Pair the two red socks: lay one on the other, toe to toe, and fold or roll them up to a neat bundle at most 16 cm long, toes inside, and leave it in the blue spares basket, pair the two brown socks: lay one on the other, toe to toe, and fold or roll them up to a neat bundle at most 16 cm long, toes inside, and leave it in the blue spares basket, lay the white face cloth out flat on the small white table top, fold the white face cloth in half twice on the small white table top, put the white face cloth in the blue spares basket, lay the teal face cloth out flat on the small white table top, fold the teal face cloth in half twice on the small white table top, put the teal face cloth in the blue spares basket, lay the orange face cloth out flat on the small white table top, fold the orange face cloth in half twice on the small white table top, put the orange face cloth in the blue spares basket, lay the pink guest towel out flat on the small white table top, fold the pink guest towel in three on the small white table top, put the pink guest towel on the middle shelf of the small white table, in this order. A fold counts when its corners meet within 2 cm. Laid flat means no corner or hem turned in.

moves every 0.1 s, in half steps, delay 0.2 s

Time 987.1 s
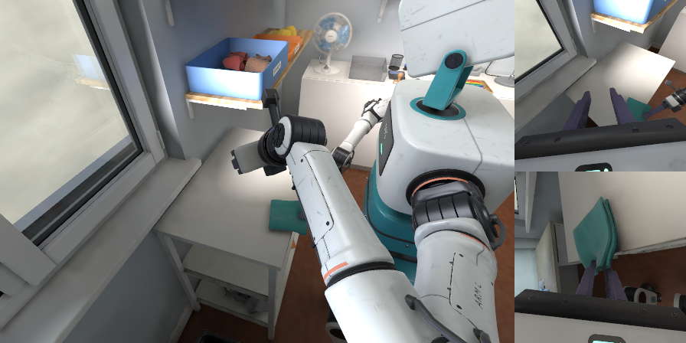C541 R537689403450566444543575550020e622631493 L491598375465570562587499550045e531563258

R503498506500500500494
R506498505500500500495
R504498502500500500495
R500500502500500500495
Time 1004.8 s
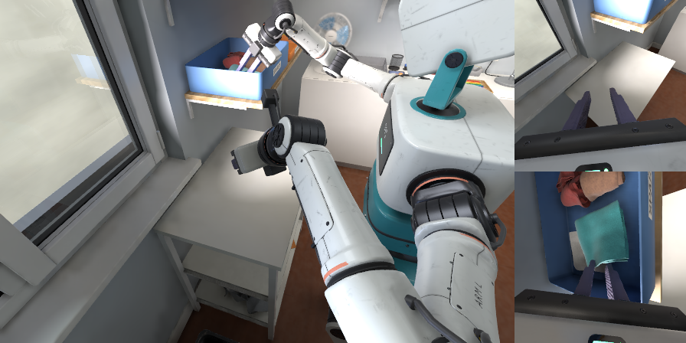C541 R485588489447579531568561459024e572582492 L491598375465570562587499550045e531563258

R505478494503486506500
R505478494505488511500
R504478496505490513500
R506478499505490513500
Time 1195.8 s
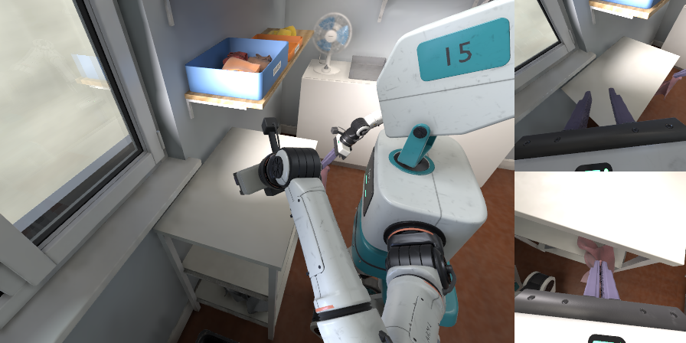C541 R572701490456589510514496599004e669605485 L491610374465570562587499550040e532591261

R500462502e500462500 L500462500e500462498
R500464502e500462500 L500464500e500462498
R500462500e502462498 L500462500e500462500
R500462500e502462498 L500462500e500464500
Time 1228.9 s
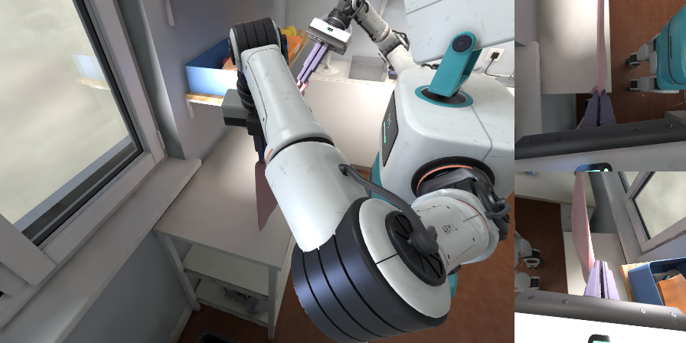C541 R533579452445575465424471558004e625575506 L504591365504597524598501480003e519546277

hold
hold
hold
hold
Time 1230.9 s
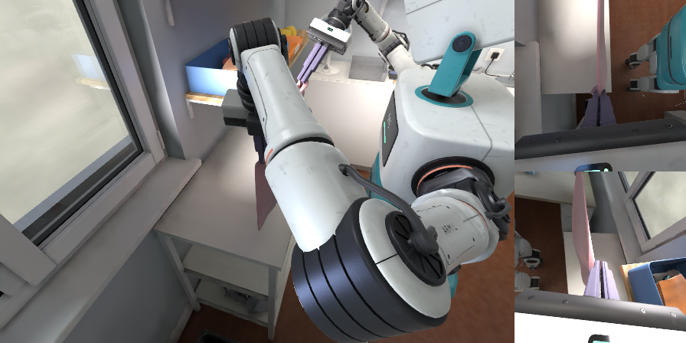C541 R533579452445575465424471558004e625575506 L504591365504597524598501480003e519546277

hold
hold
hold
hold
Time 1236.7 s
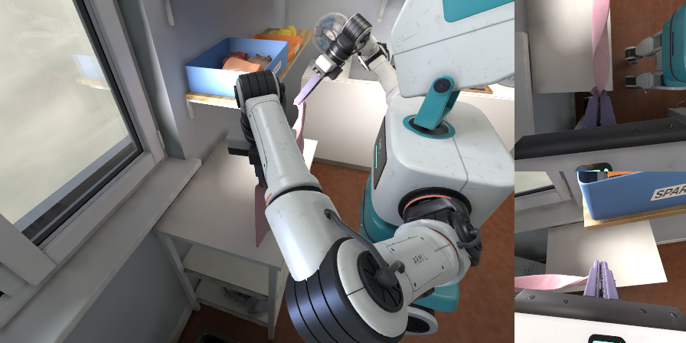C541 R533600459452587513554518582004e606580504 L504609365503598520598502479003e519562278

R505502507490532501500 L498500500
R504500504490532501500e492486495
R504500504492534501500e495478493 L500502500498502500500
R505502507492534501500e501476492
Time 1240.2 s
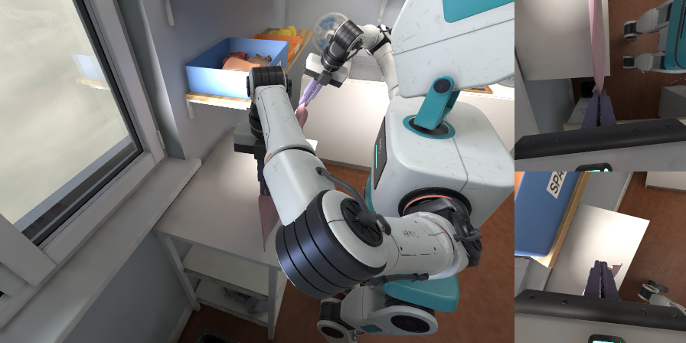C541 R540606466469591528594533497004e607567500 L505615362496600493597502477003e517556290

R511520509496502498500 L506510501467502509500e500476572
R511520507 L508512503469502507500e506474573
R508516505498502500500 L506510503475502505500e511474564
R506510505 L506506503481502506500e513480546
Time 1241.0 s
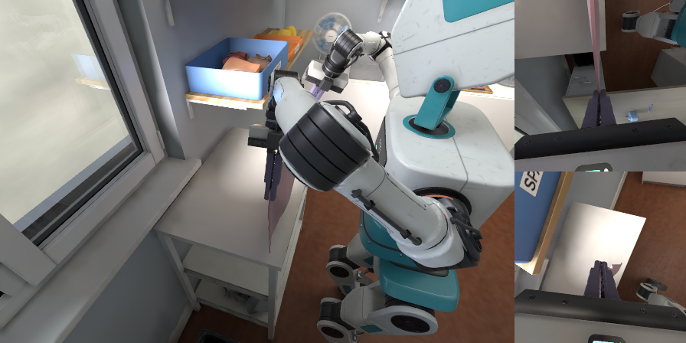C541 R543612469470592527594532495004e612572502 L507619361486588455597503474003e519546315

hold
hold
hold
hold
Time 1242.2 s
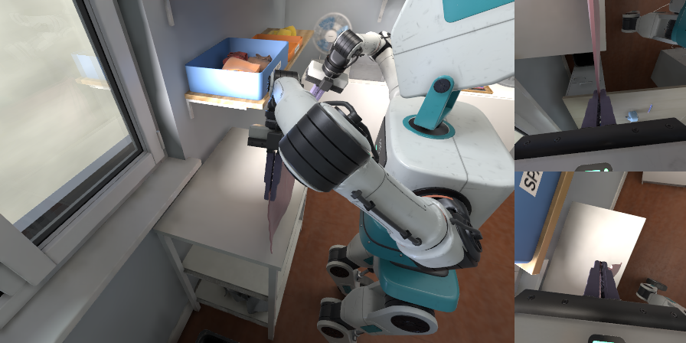C541 R543612469470592527594532495004e612572502 L507619361486588455597502474003e519546315

hold
hold
hold
hold
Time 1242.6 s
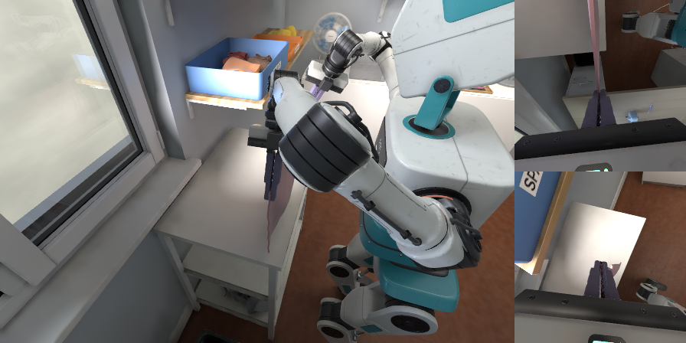C541 R543612469470592527594532495004e612572502 L507619361486588455597502474003e519546315

R506514497496502498500 L508512497
R515528492494504495500 L517522492
R519542490492504495500 L521532492
R515550490492504495500 L519538494
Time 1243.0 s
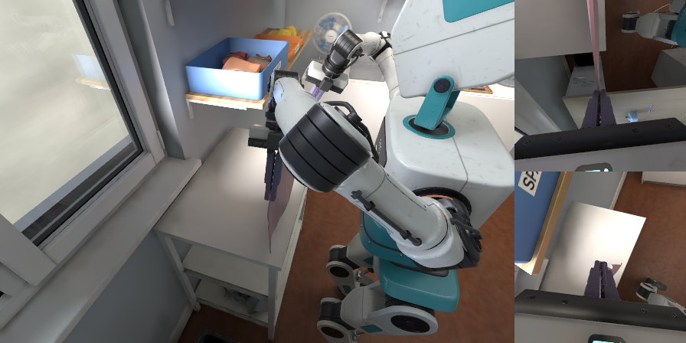C541 R543614469471592526595532494004e612572502 L507620361486588455597502474003e519546315

R509554493 L512538497
R502554496e502514504 L504536500500500498500
R492554501502502502500e496510502 L494536503
R481552504505500507500 L481534508
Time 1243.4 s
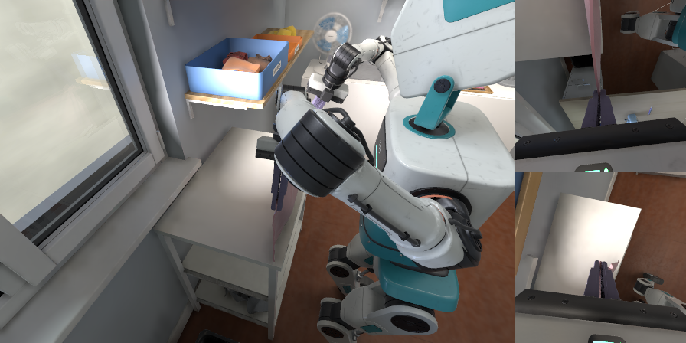C541 R546624467474594523595528490004e613577504 L511628359486588455597503474003e517548315

R471544509511496511500 L466530513e490514515
R460534514513494511500 L456524515502500500500e491514513
R456528513513494511500 L450524515504500500500e485520508
R456528513513492511500 L450528513e483522508
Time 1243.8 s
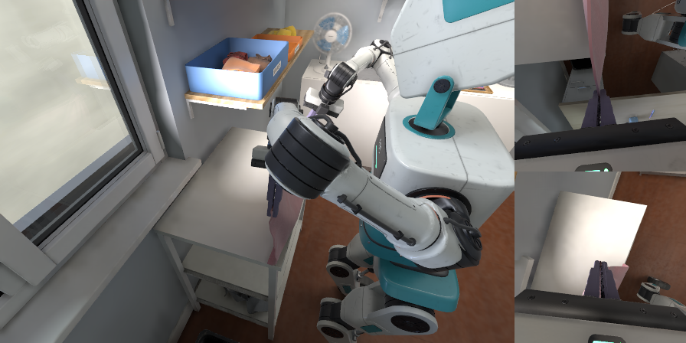C541 R543635468470592527594533493004e611579504 L507635361487588455597501474003e515552317

R459532512511492511500 L452532513504502500500e485524510
R463536510509492511500 L456534515504502500500e487524513
R465536508509492511500 L456536513
R465536508509492509500 L457540511504500500500
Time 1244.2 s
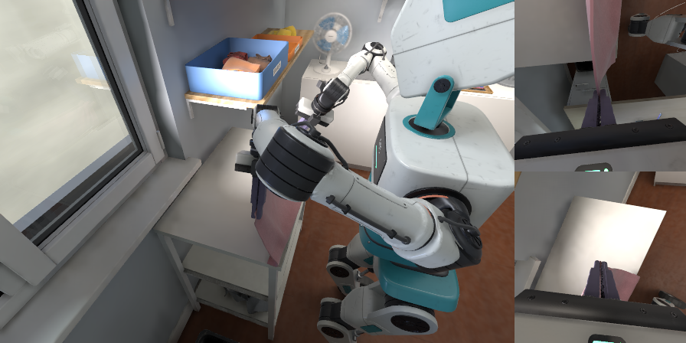C541 R533642471462586533592540501004e605581504 L497641364487589457597502475003e511557320

R463538510507494509500 L459542510
R463538510507494507500 L459540512504500500500
R464538512505494507500 L462538514504502500500
R466536513505496507500e480512496 L463538512504502500500
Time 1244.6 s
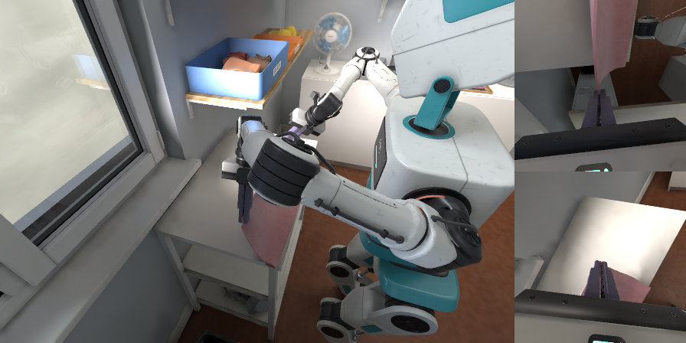C541 R525651473455581537589546508004e601585504 L487650367488590459597502475003e508563323

R466536513506498505500 L463538512506500499500
R464536512506498503500 L461540512506500499500
R464538514504500502500 L461542512506502499500
R464538514504500502500 L461542512508502501500
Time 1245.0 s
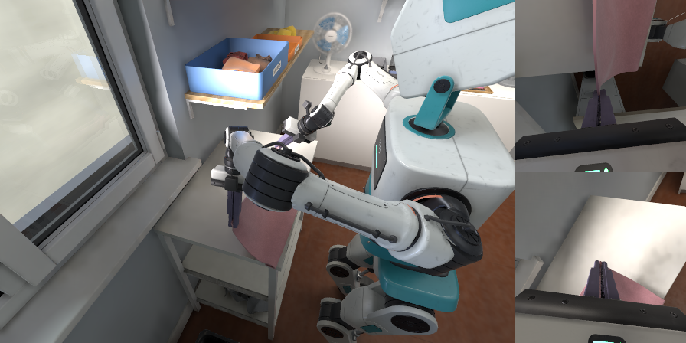C541 R518659476451578539587548513004e595588503 L479659370489592462597501475003e505570326

R464536512506502503500e473534493 L461540512508500501500
R467534511506502501500 L463540512508500499500
R465536510504502498500 L462540514508500499500
R463536510504502496500 L460540514510500499500
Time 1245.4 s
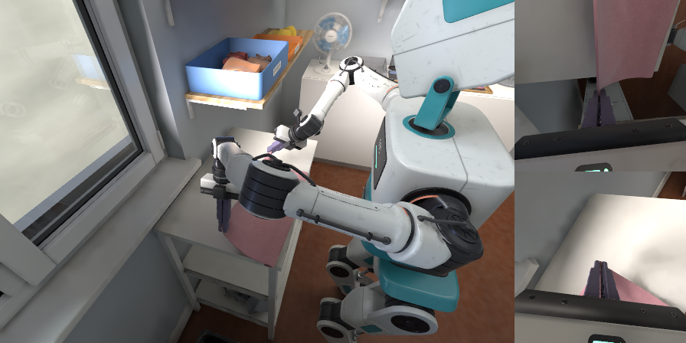C541 R509668479451576543586549514004e587595501 L469669373490594467597502475003e503580329

R465532508505506494500 L460540516510502499500
R467530509503508492500 L460538514510502499500
R471524509503506492500 L469530511508500499500
R479516506501504492500 L477520508506500499500
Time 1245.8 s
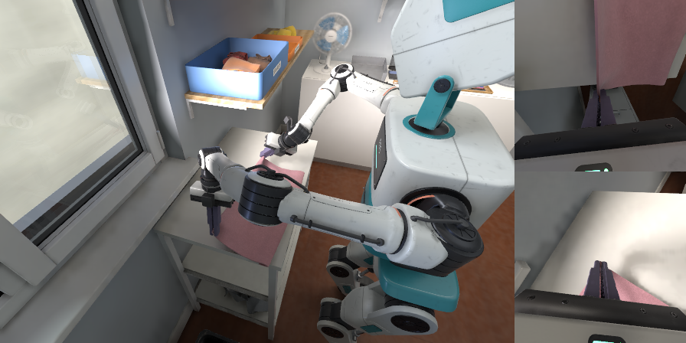C541 R502675481454576546588546513004e580598497 L462677376492596473597501475003e502586331

R490508503500504496500 L487510505
hold
hold
hold
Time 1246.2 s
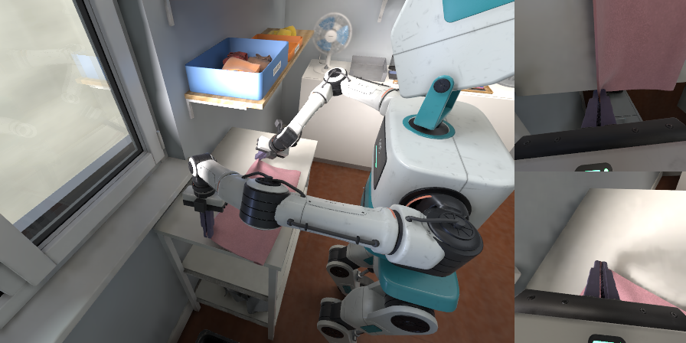C541 R497679482460577549591541509004e574600494 L456682378493597477597501475003e502592334

hold
hold
R496506502503500494500 L492506501
R489514505503504488500e474498481 L484516502502500500500
R483522506502506484500e467500474 L480524502504500500500
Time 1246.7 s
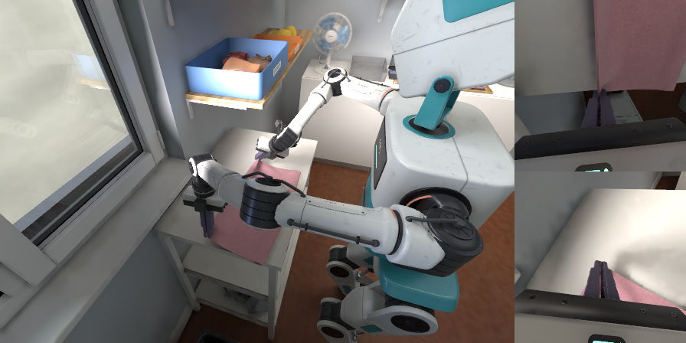C541 R497679482460577549591541509004e573600493 L456682378492597477597502475003e502593334

R481522506502508484500e467506472 L478528502504500500500
R487518505501506486500e471506475 L482524502504500500500
R492514503501504490500 L486518502
R496506502501502494500 L490508499
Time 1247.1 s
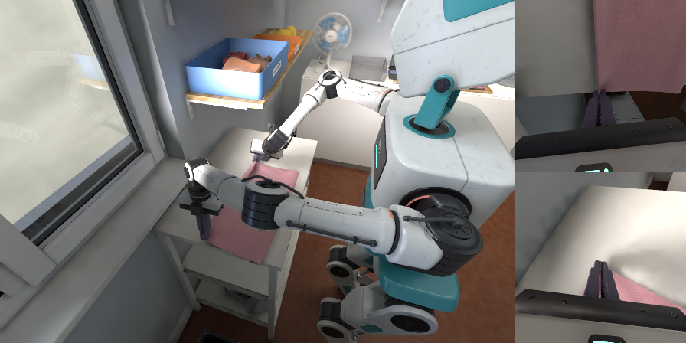C541 R494683483470580552595532506004e567601489 L452686378493598479597502475003e502597336

R500500502
L500500500
hold
hold
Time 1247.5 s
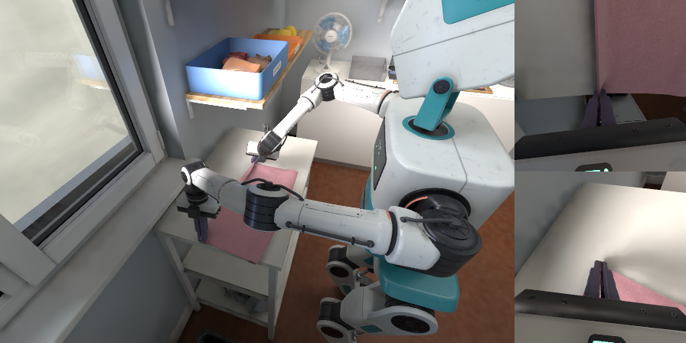C541 R493685484475581552596527504004e564601486 L450688378493598480597502475003e502600338

R498500502500502500522 L498500500500500498523
R496500502 L496500502
R496502502 L498500502
hold
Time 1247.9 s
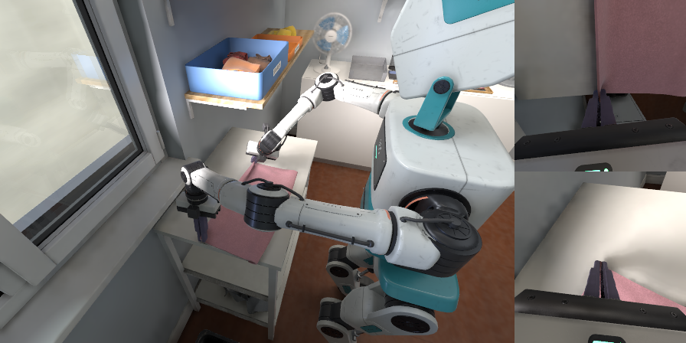C541 R492684484475581553596527504004e564601486 L450688379493598480597502475003e503600338

hold
hold
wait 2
R496494502 L490496503502500500505
R491486505498500502504 L477490508504500500504
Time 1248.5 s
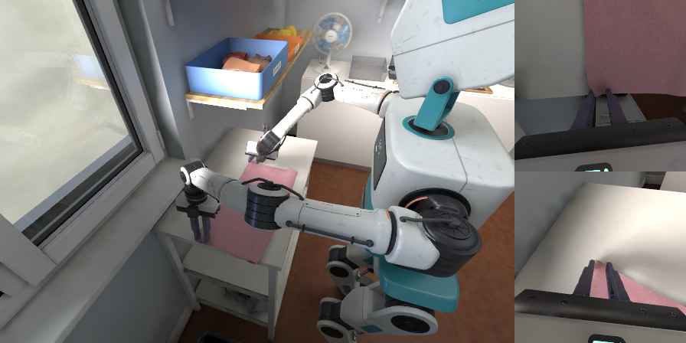C541 R492685484475581553596527504026e564601486 L450688379493598480597501475026e503600339

R491476507498496504500 L472484513506500499500
R493468507500490504500 L474478515510500497500
R502464502502480502500 L486472515517496496500
R508462497504472502496 L499466512519492496500
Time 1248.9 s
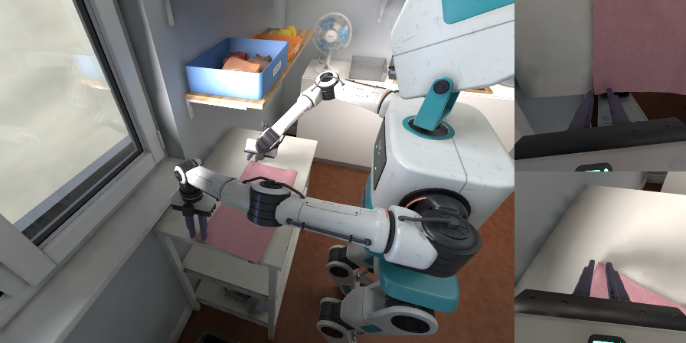C541 R490682485474581552596528505026e565600487 L446686380494598483597502475031e505603344

R515464494506468503500 L505462513518490498500
R517470494508468503494 L508466517518490498500
R517480494508474503504 L506474515514490498500
R513488493504482500500e525486515 L503482510510494497500
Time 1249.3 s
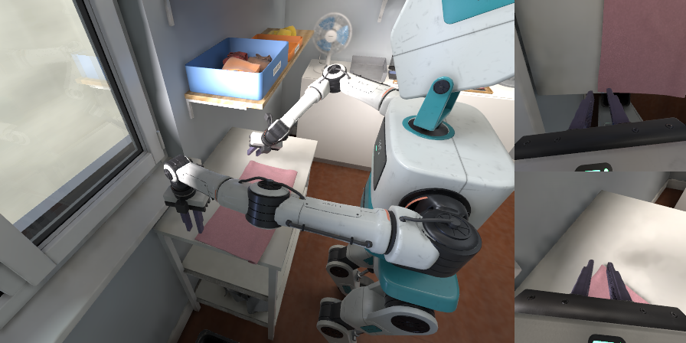C541 R492673484461579547592530527024e575594495 L445678384497600497598502481030e502598336

R506494497502492500500 L502492504506496499500
hold
L500500500
hold
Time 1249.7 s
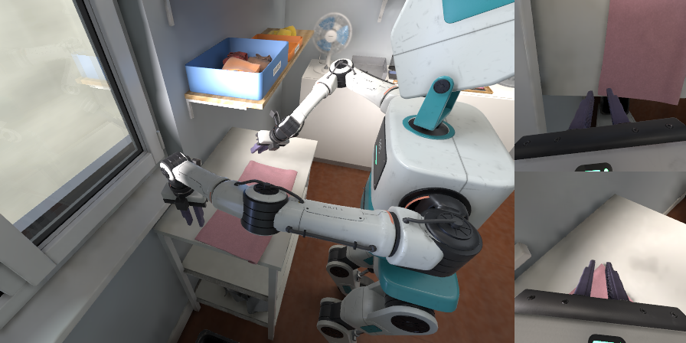C541 R495670483454577544588530538024e579593496 L446675386499600504599502486030e501596333

hold
hold
R503504492500492496503 L510502503502494500497
R504508484503482494494 L521502508506488499492
R507510477503476492500 L531504513508482499500e496476461
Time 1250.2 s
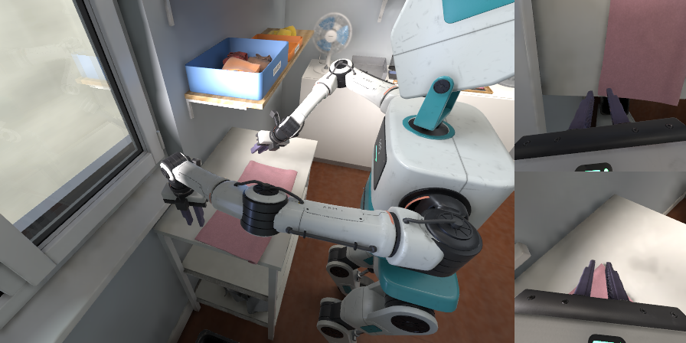C541 R495670483455577545588530538024e579593496 L446675386499600504599502486030e501596333

R507514471503472490490 L537508516510478499494e494480459
R507514469505470490500 L538510516510478499500e496484459
R507512469505470490494 L541510514510478499496e498486460
R507512471503470490500 L539508512508480501500
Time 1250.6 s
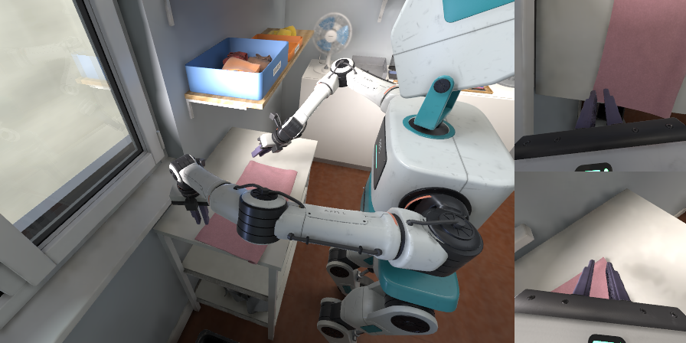C541 R496673478452579537580522555014e580592497 L453676389498599510600502501017e500591323

R507514473503470490500 L537508512508480501497
R505512472505470490500 L533510512508482501500
R505512474505470490497 L531512509508484501500
R505512474503470490505e502488500 L529512509508484501500
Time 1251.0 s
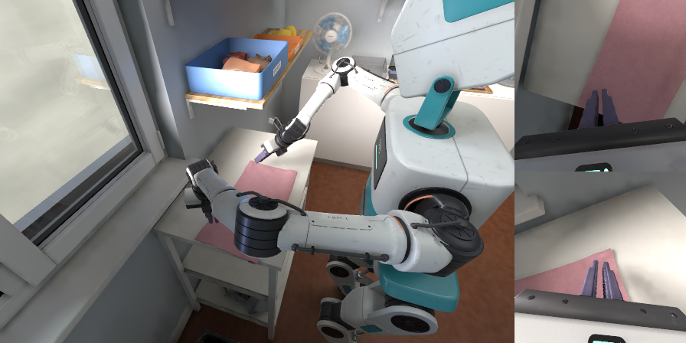C541 R497676472450582530569516571011e581592498 L460678392496599515599502515009e500589318

R507512475503470490500 L527510509508486501500
R505512470503468490500e504502502 L527512509508488501500
R507516471503468490500e504514502 L527514509506488501497
R507514473503470490500e500508500 L525514509504488500500
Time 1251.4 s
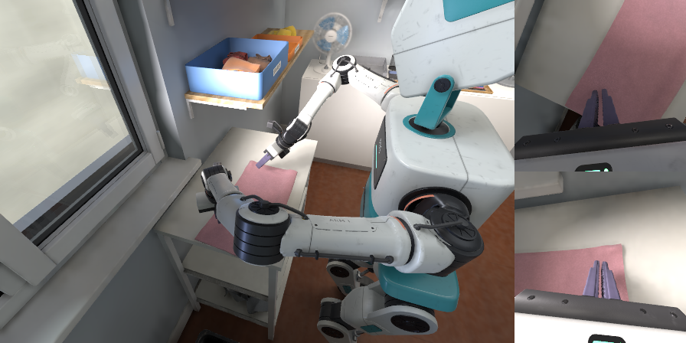C541 R497678466450584521551509585006e581590498 L467680394493598520596502527009e500587314

R505512472503470490494e496498498 L525512509504490500491
R505510472503470492500 L523512507506490503500
R505510474505470492500 L521514506506490503500
R505512474505470490500 L521514506504490502500
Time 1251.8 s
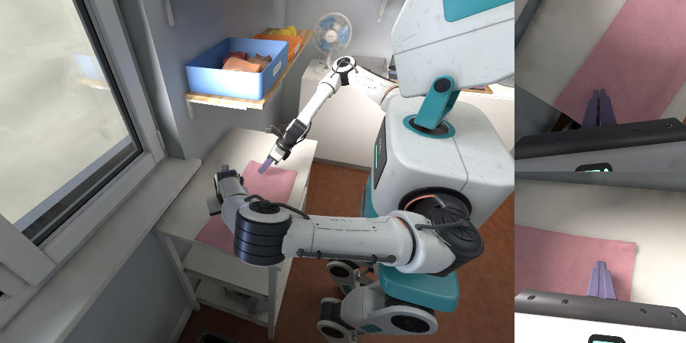C541 R498681460453588512530503595000e581591498 L473683396490597523593501536000e500586313

R505512476503470490500 L521514508502492500500e500504502
R504510478503468490500e496508498 L519514508502494500500e498512498
R504512478505470490500e496516498 L517514506504494500500e496516498
R504510482503476492500e494510497 L512510505
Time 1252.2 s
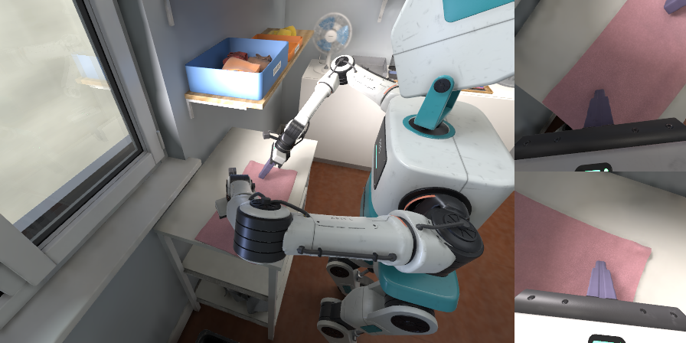C541 R499684454457590504507499600000e579590497 L477686397487596526591501542000e500585313

R501506486502482496500e492500495 L508508505502498500500
Re496498498 L504506502
R500502498500498498500 L502502500
hold
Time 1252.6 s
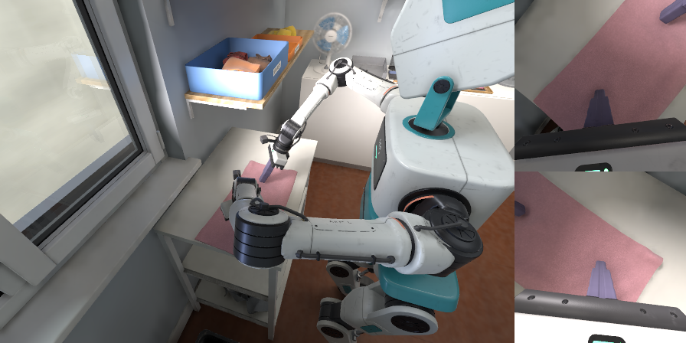C541 R500686450462592499488496599000e578591496 L480689399485595527589501545000e500587313

hold
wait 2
R500502502 L500502500
hold
R500502500 L500504500
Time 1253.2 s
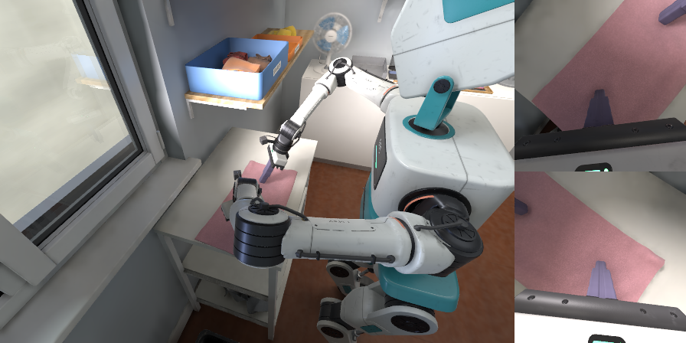C541 R500686449463593499487496599000e578591496 L480689399485595527589501545000e500587313

R500502500
R502504498 L502502500
R514504498 L514502498
R525502497 L529504495
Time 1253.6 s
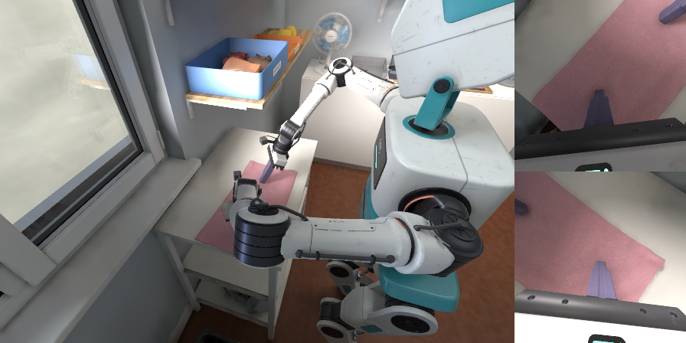C541 R499686449463593499488496599000e578592496 L480690399485595527589501545000e500588313

R528502497 L535502494
R530502497 L535502494
R531504495 L535504494
R531504495 L535502494
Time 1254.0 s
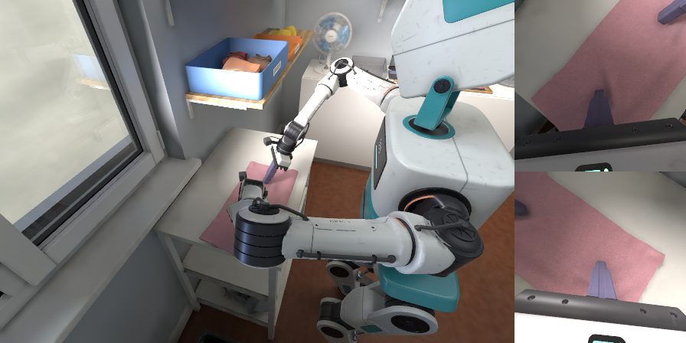C541 R504687449463593499488496599000e580592497 L485690398485595527589501545000e500587312

R530504497 L535502494
R530502497 L535502496
R530502497 L535502496
R531504495 L535502496
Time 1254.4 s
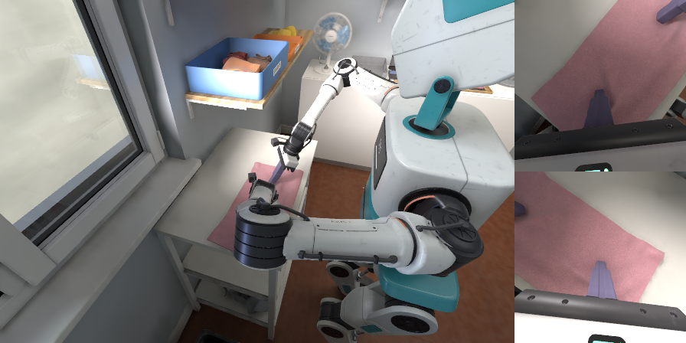C541 R511687448462593499487496599000e585593500 L494690396485595527589501545000e500586311

R531504495 L535502496
R531502495 L535502496
R530502497 L535502496
R530504497 L535502494
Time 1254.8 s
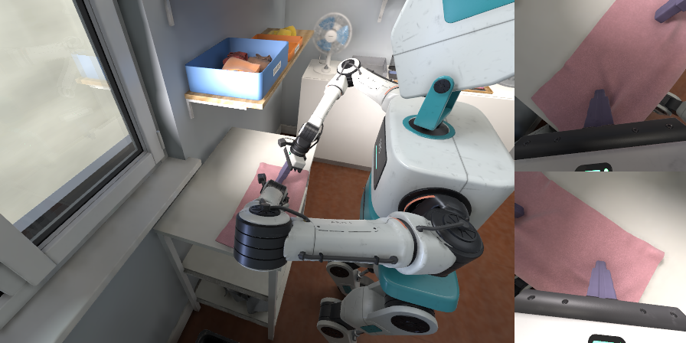C541 R517687447462593499487496599000e588594501 L500690395485595527589501545000e500586311

R531504495 L535502494
R531502495 L535502496
R530502497 L535502496
R528502497 L533502495
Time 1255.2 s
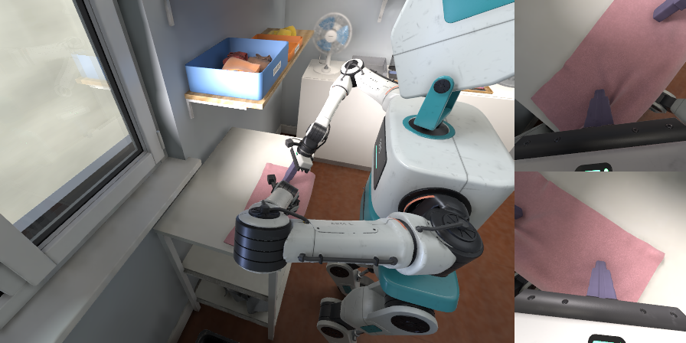C541 R523687446462593499487496599000e593595503 L508690394485595527589501545000e500586310

R518502498 L520502498
hold
hold
L500502500
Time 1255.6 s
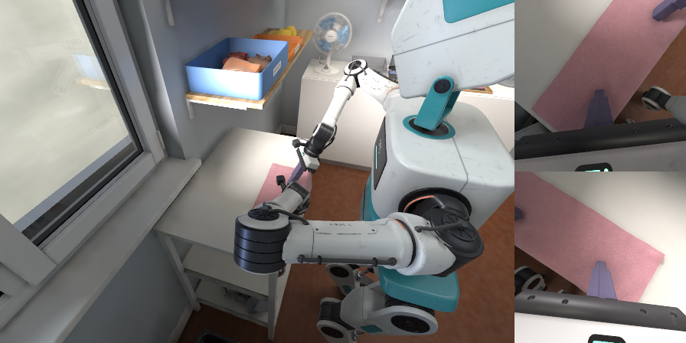C541 R529687445462593499488496599000e596597504 L514690393485595527589501545000e500588311

hold
hold
hold
hold
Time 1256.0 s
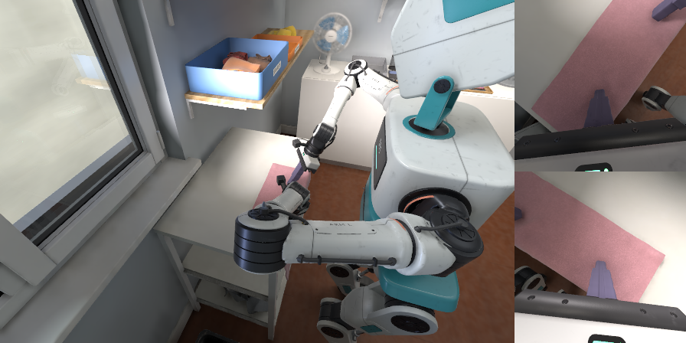C541 R529687445463593499488496599000e596596504 L514690393485595527589501545000e500588311

hold
hold
hold
hold
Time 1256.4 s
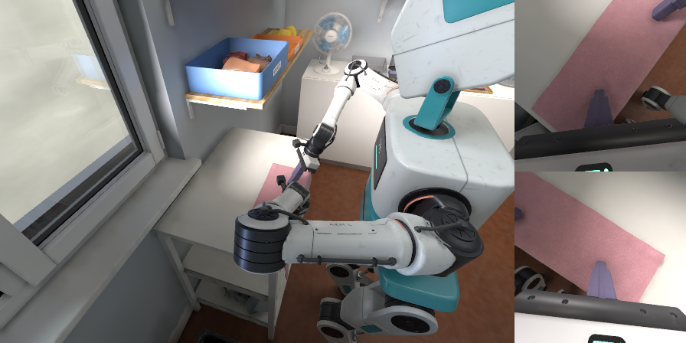C541 R529687445463593499488496599000e596596504 L514690393485595527589501545000e500588311

hold
hold
hold
hold
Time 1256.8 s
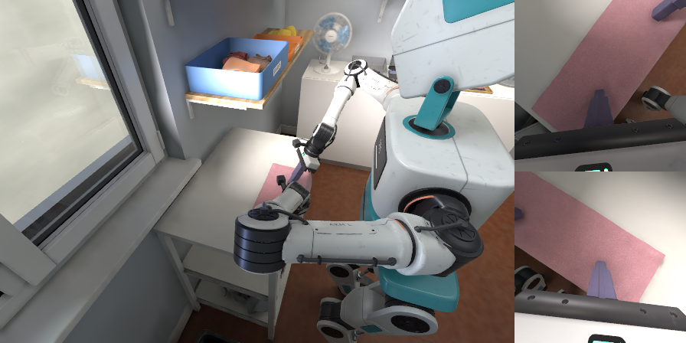C541 R529687445463593499488496599000e596596504 L514690393485595527589501545000e500588311

hold
hold
hold
hold
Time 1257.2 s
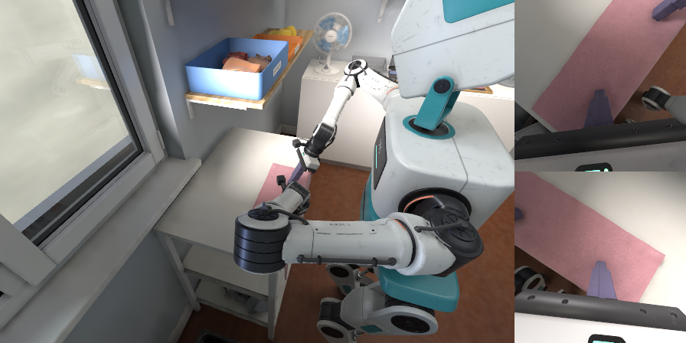C541 R529687445463593499488496599000e596596504 L514690393485595527589501545000e500588311

hold
hold
hold
hold
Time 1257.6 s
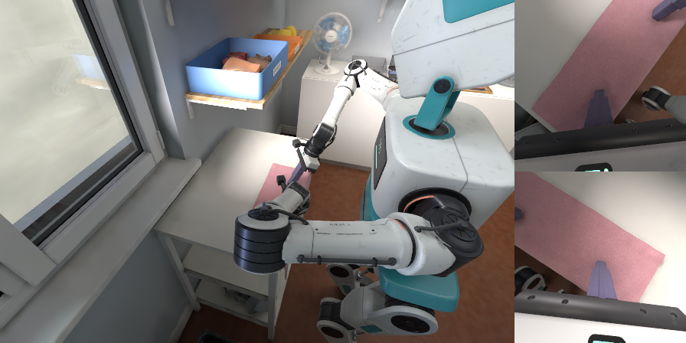C541 R529687445463593499488496599000e596596504 L514690393485595527589501545000e500588311

hold
hold
hold
hold
